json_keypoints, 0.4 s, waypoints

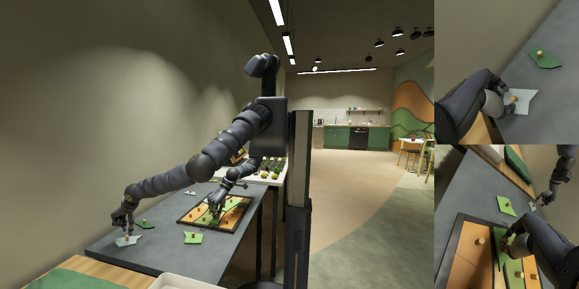R 267 144 849, 13 1 -99, 39 92 7, 2, tips 15 35 124, 16 59 126, 7 44 65, -10 42 57, -22 41 52. L 566 426 857, 0 -1 -100, -94 34 0, 18, tips 15 -24 124, 15 -70 125, 6 -44 74, -10 -40 66, -21 -39 60. Base. Camera -122 1165 1354, 35 -93 -14, -94 -35 0
{"right": {"points": [250.8, 142.8, 968.0, 262.6, 134.3, 848.4, 271.3, 154.4, 849.8], "thumb": [15.1, 34.8, 124.5], "index": [15.6, 59.1, 125.8], "middle": [6.9, 44.4, 64.7], "ring": [-9.8, 41.9, 57.5], "little": [-21.7, 41.2, 52.4]}, "left": {"points": [565.8, 426.7, 976.8, 548.2, 432.4, 856.7, 583.9, 419.4, 856.8], "thumb": [15.2, -23.9, 124.1], "index": [15.3, -69.8, 125.1], "middle": [6.1, -43.8, 74.2], "ring": [-9.6, -40.3, 65.7], "little": [-21.0, -38.9, 59.7]}, "base": [0.0, 0.0, 0.000]}

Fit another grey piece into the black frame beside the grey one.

{"right": {"points": [249.9, 143.3, 964.6, 262.9, 135.8, 845.2, 270.8, 154.2, 846.5], "thumb": [16.6, 42.7, 122.4], "index": [16.8, 51.5, 123.5], "middle": [6.8, 44.4, 64.5], "ring": [-9.8, 42.0, 57.2], "little": [-21.1, 40.5, 52.2]}, "left": {"points": [565.7, 426.4, 974.7, 548.2, 432.5, 854.6, 583.7, 419.6, 854.8], "thumb": [15.3, -24.0, 124.1], "index": [15.2, -69.4, 125.1], "middle": [6.5, -44.2, 74.0], "ring": [-9.6, -40.5, 65.6], "little": [-21.0, -39.0, 60.1]}}
